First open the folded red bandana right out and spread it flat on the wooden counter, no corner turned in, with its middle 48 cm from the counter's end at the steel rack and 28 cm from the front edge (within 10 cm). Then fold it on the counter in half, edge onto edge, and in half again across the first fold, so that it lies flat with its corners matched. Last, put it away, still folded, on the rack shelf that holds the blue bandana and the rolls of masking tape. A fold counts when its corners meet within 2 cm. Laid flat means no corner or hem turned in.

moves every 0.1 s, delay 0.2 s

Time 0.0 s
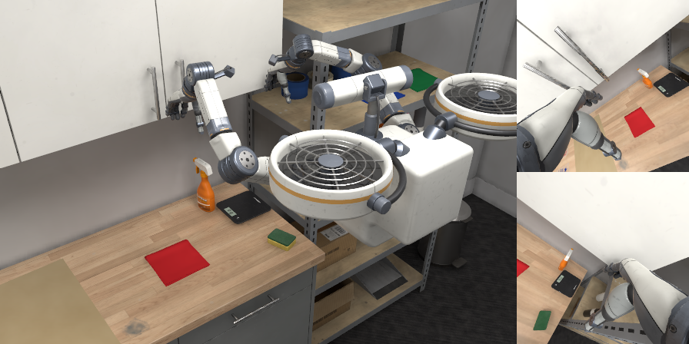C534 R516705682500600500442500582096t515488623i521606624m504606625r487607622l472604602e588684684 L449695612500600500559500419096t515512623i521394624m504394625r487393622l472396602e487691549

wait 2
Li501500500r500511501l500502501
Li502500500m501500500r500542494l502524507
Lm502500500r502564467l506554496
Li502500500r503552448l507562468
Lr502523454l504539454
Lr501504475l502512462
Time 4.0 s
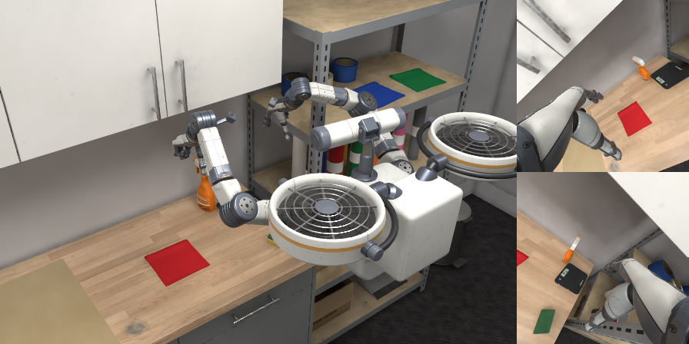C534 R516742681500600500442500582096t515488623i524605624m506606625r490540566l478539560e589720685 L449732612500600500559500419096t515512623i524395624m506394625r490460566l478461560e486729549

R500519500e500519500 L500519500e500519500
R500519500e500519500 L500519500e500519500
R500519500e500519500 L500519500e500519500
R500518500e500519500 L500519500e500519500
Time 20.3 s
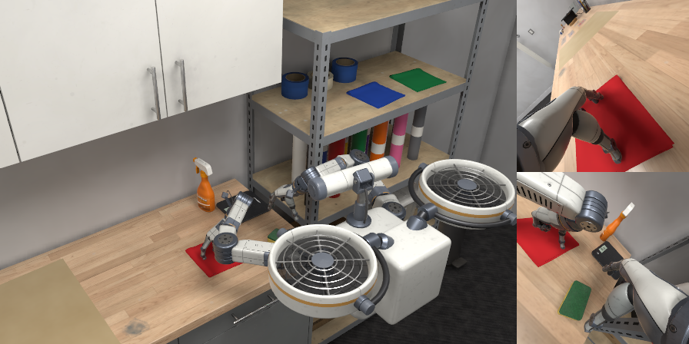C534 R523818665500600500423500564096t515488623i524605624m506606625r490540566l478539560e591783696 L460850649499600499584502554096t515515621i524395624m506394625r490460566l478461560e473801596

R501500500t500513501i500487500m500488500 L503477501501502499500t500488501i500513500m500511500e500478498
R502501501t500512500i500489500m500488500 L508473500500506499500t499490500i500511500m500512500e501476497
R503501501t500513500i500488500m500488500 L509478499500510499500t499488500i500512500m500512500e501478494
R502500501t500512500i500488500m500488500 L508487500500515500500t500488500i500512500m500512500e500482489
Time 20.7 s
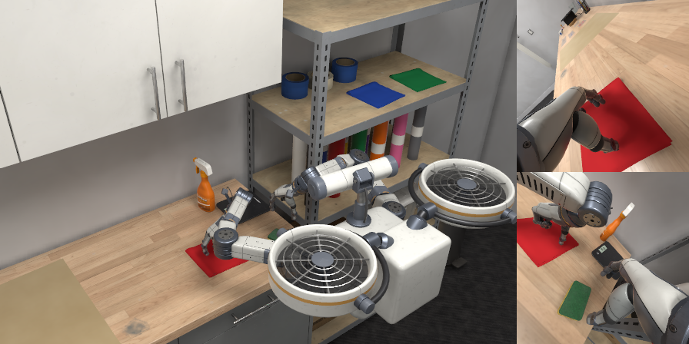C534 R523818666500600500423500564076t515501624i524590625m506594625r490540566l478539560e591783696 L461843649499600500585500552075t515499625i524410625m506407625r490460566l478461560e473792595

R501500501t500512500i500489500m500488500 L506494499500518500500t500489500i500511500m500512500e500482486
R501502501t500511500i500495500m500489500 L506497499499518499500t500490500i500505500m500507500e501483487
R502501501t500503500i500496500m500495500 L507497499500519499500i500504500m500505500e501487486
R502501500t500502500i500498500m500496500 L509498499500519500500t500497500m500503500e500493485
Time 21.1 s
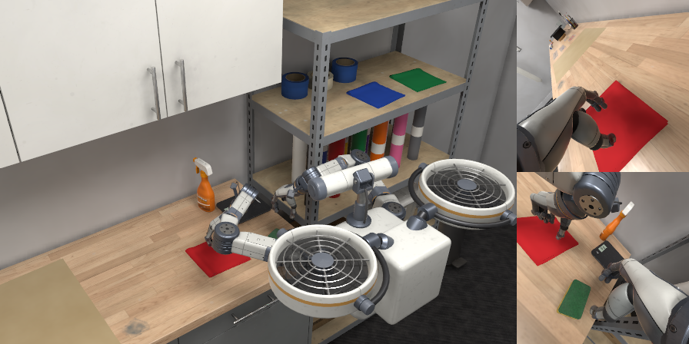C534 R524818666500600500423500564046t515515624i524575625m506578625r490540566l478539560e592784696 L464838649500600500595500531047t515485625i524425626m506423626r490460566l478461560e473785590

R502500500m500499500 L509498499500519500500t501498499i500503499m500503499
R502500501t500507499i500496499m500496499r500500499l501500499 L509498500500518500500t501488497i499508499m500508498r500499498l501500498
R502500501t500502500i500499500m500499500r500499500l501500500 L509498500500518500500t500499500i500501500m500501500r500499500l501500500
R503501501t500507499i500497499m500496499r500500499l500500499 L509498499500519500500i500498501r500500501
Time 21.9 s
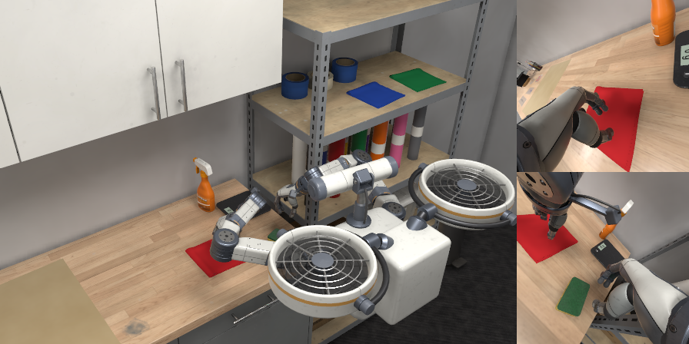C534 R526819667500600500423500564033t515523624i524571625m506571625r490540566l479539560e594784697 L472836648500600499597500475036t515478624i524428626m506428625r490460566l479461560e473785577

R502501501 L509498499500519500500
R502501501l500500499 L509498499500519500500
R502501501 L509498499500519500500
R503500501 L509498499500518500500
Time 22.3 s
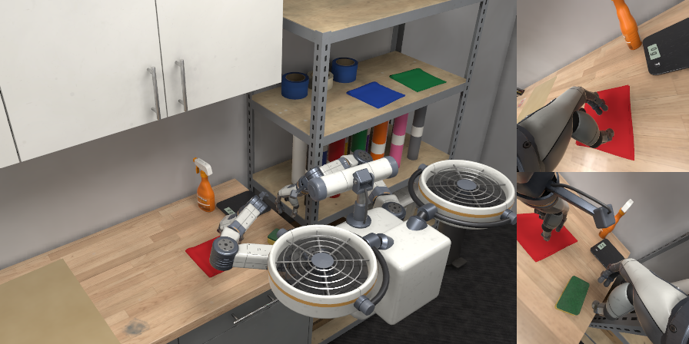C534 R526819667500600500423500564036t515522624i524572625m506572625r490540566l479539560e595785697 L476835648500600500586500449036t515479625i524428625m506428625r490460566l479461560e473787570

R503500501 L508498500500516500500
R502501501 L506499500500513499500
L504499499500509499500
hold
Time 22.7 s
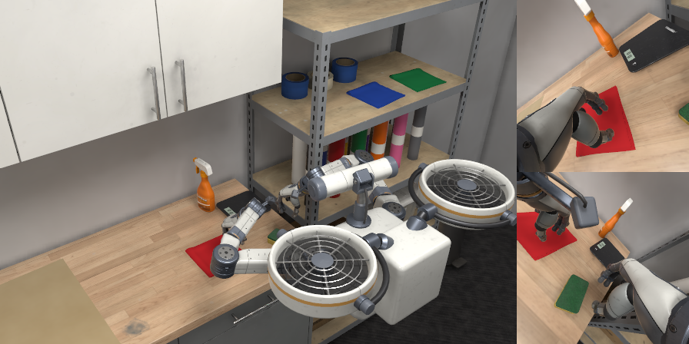C534 R528820668500600500423500564036t515521624i524572625m506572625r490540566l478539559e596785698 L480834648500600500570500429036t515479625i524428625m506428625r490460566l479461560e474789565

L501500500
hold
hold
L501508497500502500500
L502517493500505500500
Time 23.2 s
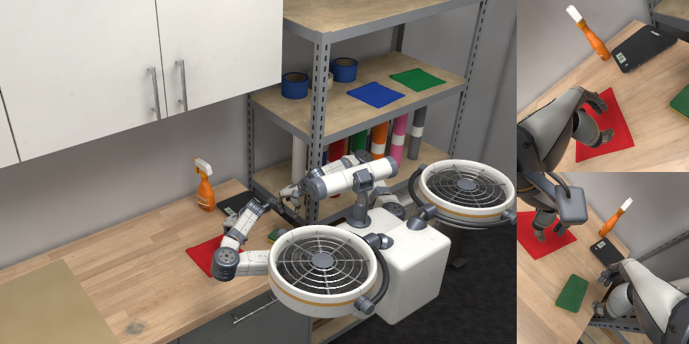C534 R528820668500600500423500564036t515521624i524572625m506572625r490540566l478539559e596785698 L480834648500600500566500425036t515479625i524428625m506428625r490460566l479461560e474789564

L502526490500507500500
L503531490500507500500
L502526494
L501517498
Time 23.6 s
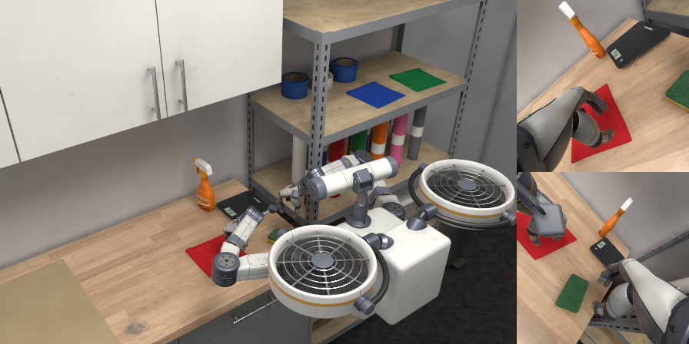C534 R528820668500600500423500564036t515521624i524572625m506572625r490540566l478539559e596785698 L481843644500600500560500420036t515479625i524428625m506428625r490460566l479461560e475794559

L500508500
L500503500500501500500
L500500500
hold
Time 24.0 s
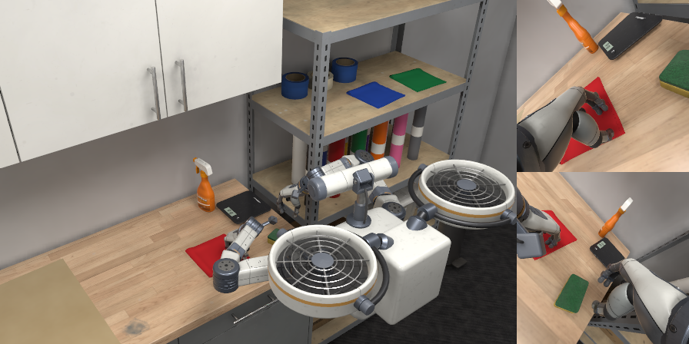C534 R528820668500600500423500564036t515521624i524572625m506572625r490540566l478539559e596785698 L482849643500600500558500419036t515479625i524428625m506428625r490460566l479461560e475795558

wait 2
L500501500t500502500i500499500m500498500
L500502500
L500503500t500501500
L500503500i500499500
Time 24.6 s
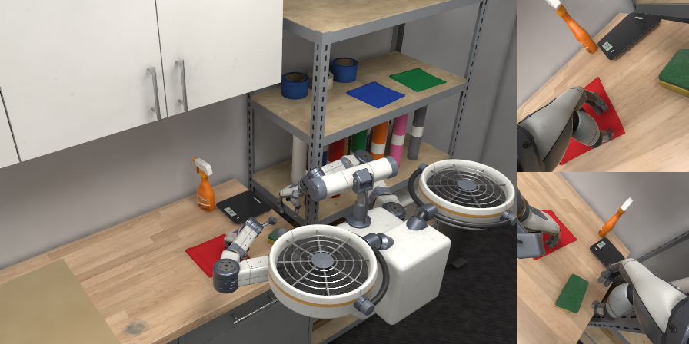C534 R528820668500600500423500564036t515521624i524572625m506572625r490540566l478539559e596785698 L482849643500600500558500418038t515479625i524427625m506427625r490460566l479461560e475795558

L500503500i500498500
L500504500
hold
L500503499
Lt501501500i501497501
hold
L500503500t501501500
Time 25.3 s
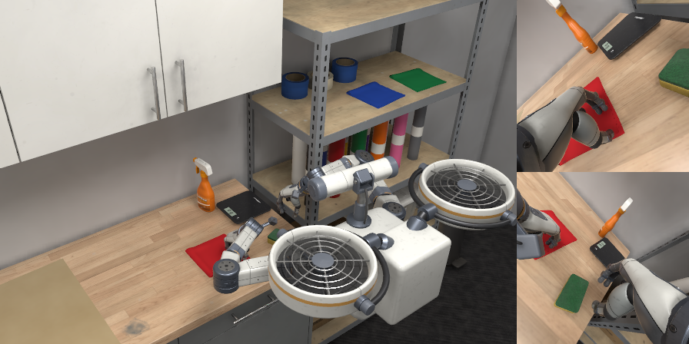C534 R528820668500600500423500564036t515521624i524572625m506572625r490540566l478539559e596785698 L482850644500600500558500418038t515480624i524427625m506427625r490460566l479461560e475796558

Lm500499501
Li500497501
hold
Li500496501
Lt500495500i500505500m500505500
Li500506500
Li500506500m500506500
Lt500496500i500506500m500506500
Lt500496500i500506500m500506500
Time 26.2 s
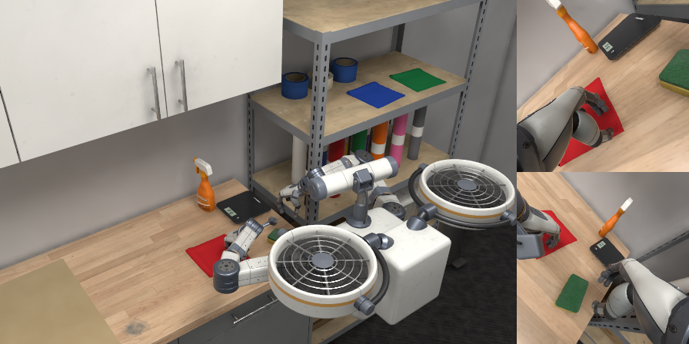C534 R528820668500600500423500564036t515521624i524572625m506572625r490540566l478539559e596785698 L482849644500600500558501418030t515476624i524432626m506431626r490460566l479461560e475796558

Lt500496500i500506500m500506500
Lt500495500i500507500m500506500
Lt500495500i500507500m500506500
Lt500495500i500508499m500506499
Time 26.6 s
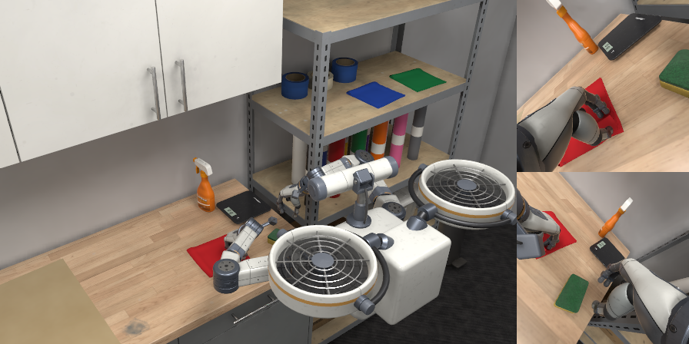C534 R528820668500600500423500564036t515521624i524572625m506572625r490540566l478539559e596785698 L482849644500600500558501418021t515473625i524437626m506438626r490460566l479461560e475796558

Lt500494500i500508499m500507499
Lt500494499i500508499m500506499
L500503499t500493500m500505500
Lt500493500i500505500m500505500
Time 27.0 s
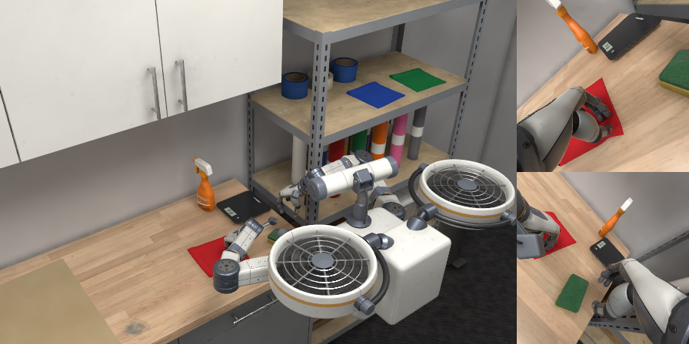C534 R528820668500600500423500564036t515521624i524572625m506572625r490540566l478539559e596785698 L482849644500600500558500418009t515469625i524446625m506445625r490460566l479461560e475796558

Lt500493499i500505499m500505500
Lt500497499m500505500
Lt500492498i499503499m500502499
Lt501485495i498505498m499504497r500500498l500500498
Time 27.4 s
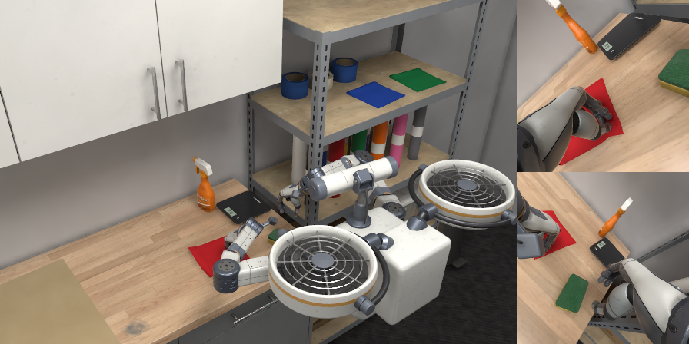C534 R528820668500600500423500564036t515521624i524572625m506572625r490540566l478539559e596785698 L482849644500600500558500418000t515465625i525451625m506451625r490460566l479461560e475796558

Lt502477492i497508497m499506495r500500497l501500497
Lt502476491i497509496m499508495
Lr500500497l501499497
Lr500500497
Li496509496l500500498
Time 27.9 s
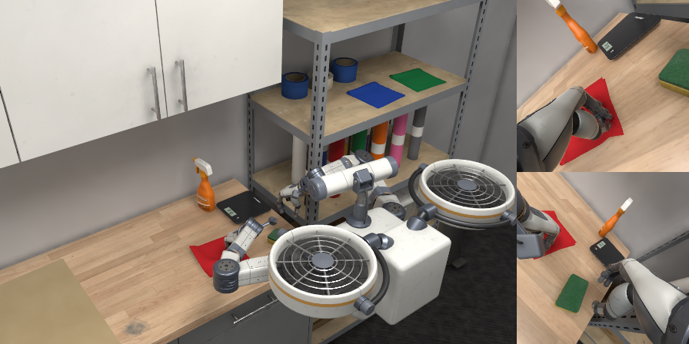C534 R528820668500600500423500564036t515521624i524572625m506572625r490540566l478539559e596785698 L482850644500600500558500418000t515463625i525451625m506451624r490460563l479461557e475796558

Lr500500497l500500498
Ll500500498
Lr500499497l500499498
R496502499 L498499499l500499498
R489506495 L494491500r500499498l500499498
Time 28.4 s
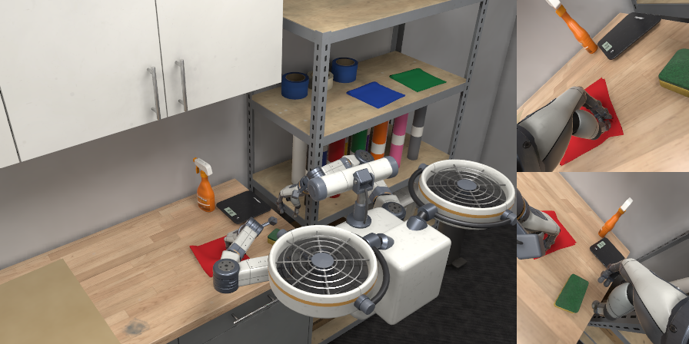C534 R528820668500600500423500564036t515521624i524572625m506572625r490540566l478539559e596785698 L482850644500600500558500418000t515462625i524451625m507451624r490460559l479460554e475796558

R480511490 L486482501501501500500
R471514484500502500500 L475476502501504500500r500499498l500499499
R464517480500504500500 L467476502500507500500l500499499
R462517479500505500500 L462480503500509500500r499499499
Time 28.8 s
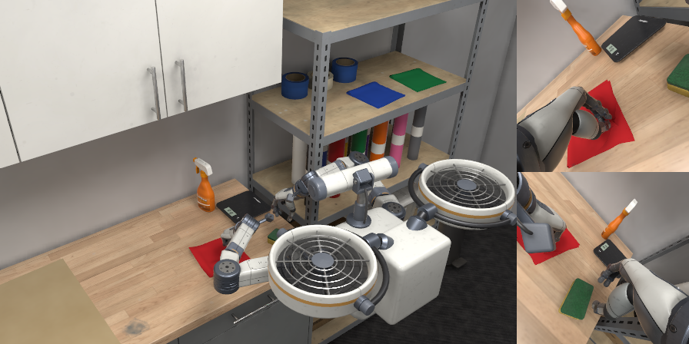C534 R520824663500600500423500564036t515521624i524572625m506572625r490540566l478539559e587786695 L476843644500600500556500417000t515462625i524451625m507451624r490459557l478459552e476795556

R462517479500505500500 L460483503500510500500r499498499
R463516479500505501500e466498474 L461483504500511500500
R466515480500504501500e471492473 L464484504501511501500
R474512485500503501500e479494478 L471488503501509501500
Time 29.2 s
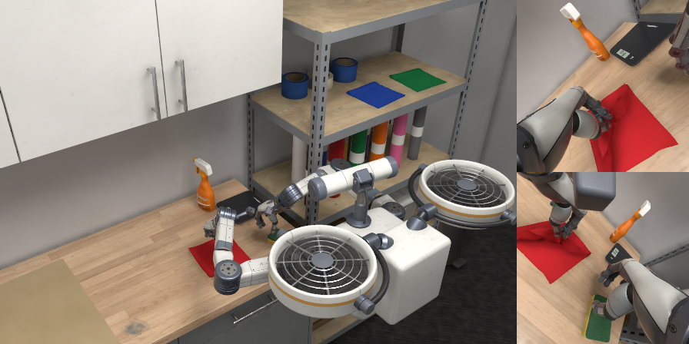C534 R503831654501600500428501570036t515521624i524573625m506572625r490540566l478539559e570787684 L459835645501600499543499410000t515462624i524451625m507451624r490457556l478458551e476794556

R484507491500502501500e487500486 L482493501500505501500
R492503496
R498501499
L500500500
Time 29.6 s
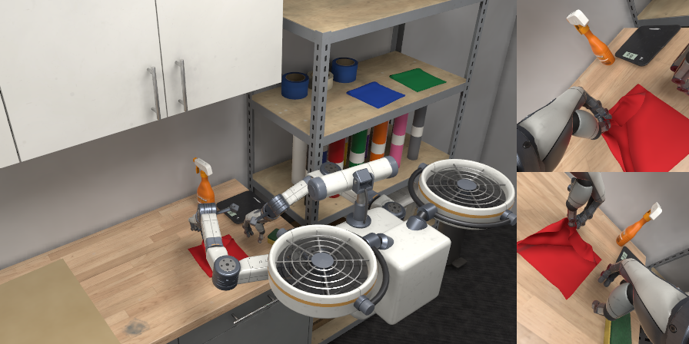C534 R495835650500600500431500572036t515521624i524573625m506572625r490540566l478539559e564786677 L450831646500600500535500406000t515462624i524451625m507451624r490457556l478458551e475793558

hold
hold
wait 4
R492506495500502500500
R482513490500503500500
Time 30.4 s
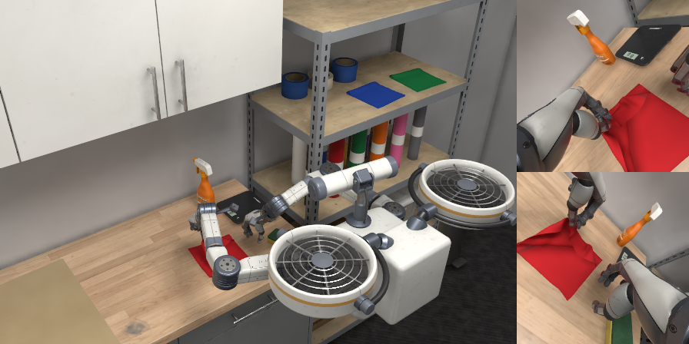C534 R495835650500600500431500572036t515521624i524573625m506572625r490540566l478539559e564786677 L450831646500600500535500406000t515462624i524451625m507451624r490457556l478458551e475793558

R473523486500503500500
R470529485500503500500
R480527489
R493519496500501501500e494520493
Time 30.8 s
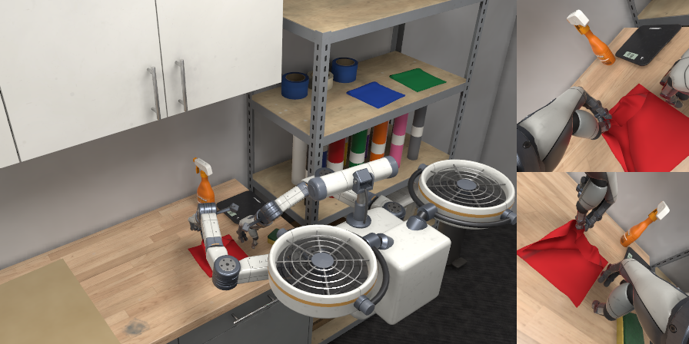C534 R487842645500600500434500575036t515521624i524573625m506572625r490540566l478539559e556792667 L450831646500600500535500406000t515462624i524451625m507451624r490457556l478458551e475793558

R499510500 L500500500
R500504500
hold
hold
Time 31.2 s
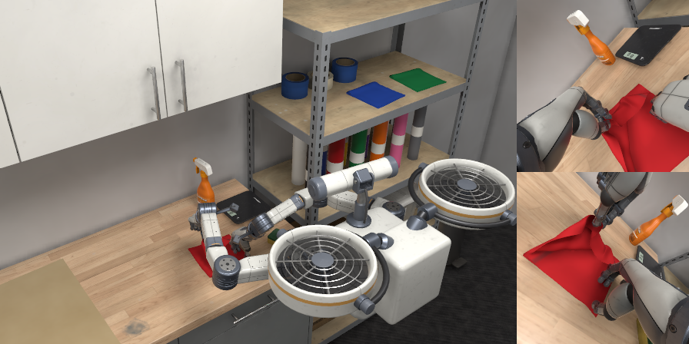C534 R483849643500600500435500576036t515521624i524573625m506572625r490540566l478539559e554797666 L450831646500600500535500406000t515462624i524451625m507451624r490457556l478458551e475793558

Rt500497500i500503500m500503500
R500501500
R500502500
R500503500
R500503500
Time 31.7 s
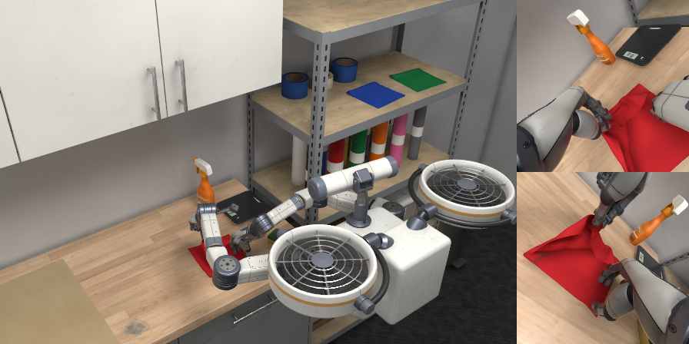C534 R483850643500600500435500576041t515519624i524575625m506575625r490540566l478539559e554797666 L450831646500600500535500406000t515462624i524451625m507451624r490457556l478458551e475793558

R500504500
Rm500501501
Rt500499501
R500503500i500500501
hold
R501503500m501502501
hold
Rt500498500m501502501
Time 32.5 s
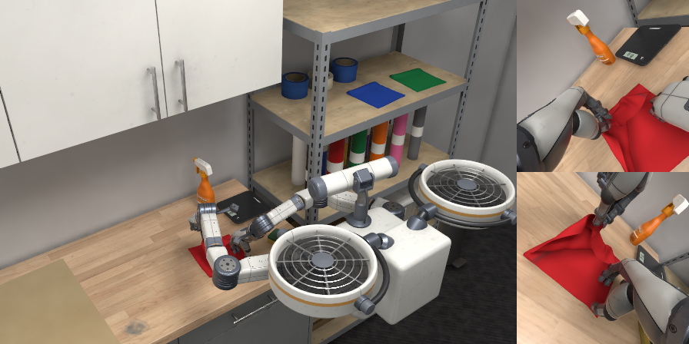C534 R483850643500600500435500576041t515519625i524575626m506575625r490540566l478539559e554798666 L450831646500600500535500406000t515462624i524451625m507451624r490457556l478458551e475793558

Ri500500499
Rt500498500
Rt500504500i500494500m500496501
Rt500505500i500496500m500495500
R500503500i500496500
Rt500505500i500495500m500495500
Rt500505500m500495500
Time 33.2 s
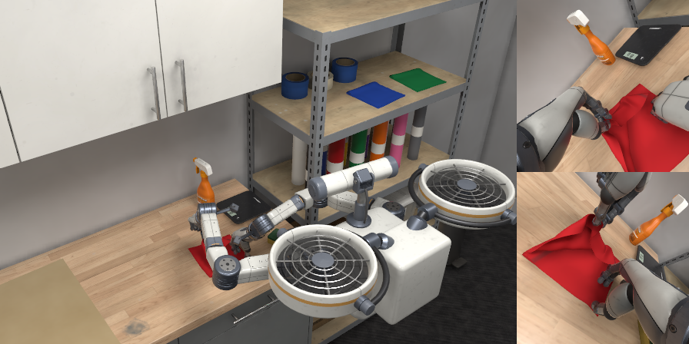C534 R483850643500600500435500576034t515522625i524571625m507571625r490540566l478539559e554798666 L450831646500600500535500406000t515462624i524451625m507451624r490457556l478458551e475793558

Rt500505500i500496500
Rt500506500i500495500m500495500
Rt500507499i500495500m500495500
Rt500507499i500495500m500495500
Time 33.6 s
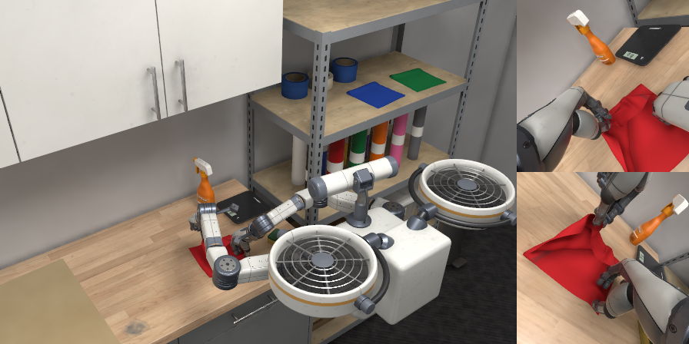C534 R483850643500600500435500576027t515524625i524566625m507566625r490540566l478539559e554798666 L450831646500600500535500406000t515462624i524451625m507451624r490457556l478458551e475793558

Rt500507499i500495500m500495500
Ri500494500m500495500
Rt500505500i500494500m499495500
Rt500505500i500494500m499495500
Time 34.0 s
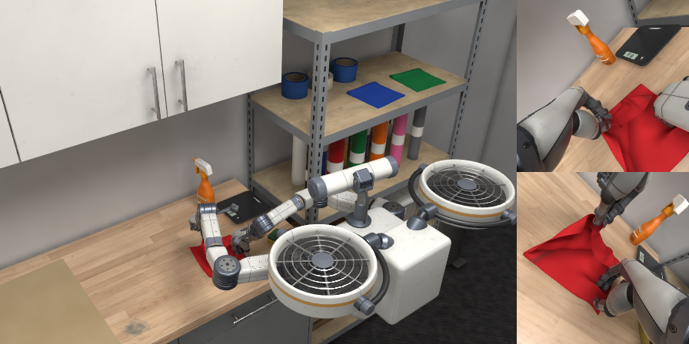C534 R483850643500600500435500576016t515529624i524560626m507561625r490540566l478539559e554798666 L450831646500600500535500406000t515462624i524451625m507451624r490457556l478458551e475793558

Rt500505500i500494500m500495500
Rt500506500i500493500m500495500
R500503500t500507500i500493499m500495500
Rt500507499i500493498m500495500
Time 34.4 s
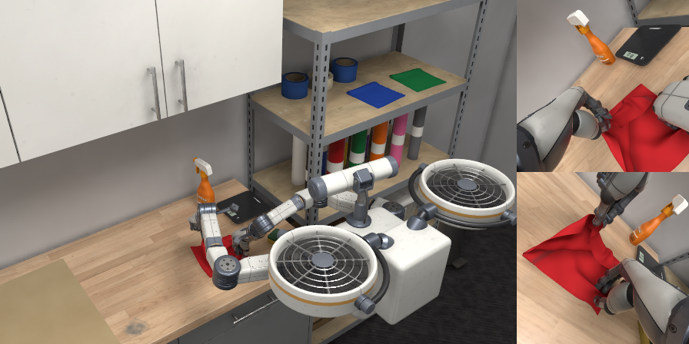C534 R483850643499600500435500576008t515532625i524554626m506555625r490540566l478539559e554798666 L450831646500600500535500406000t515462624i524451625m507451624r490457556l478458551e475793558

R500503500t500503499m500494500
Rm500494500
Rt500508498i498499500m500498499
Rt501516496i498496499m499496497r500500498l501500499
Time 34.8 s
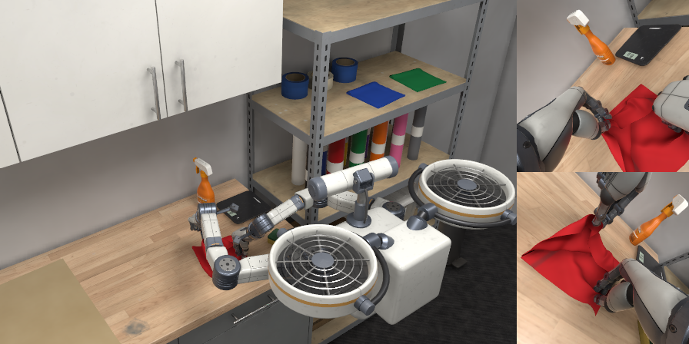C534 R483850643500600500435500576002t515533625i525548625m507550626r490540566l478539559e554798666 L450831646500600500535500406000t515462624i524451625m507451624r490457556l478458551e475793558

R501503499t502523492i497493497m499494495r500500497l501500497
Rt502524491i497490496m499492495
Rt502524491m499492496r500500497
Rr500500497l501501498
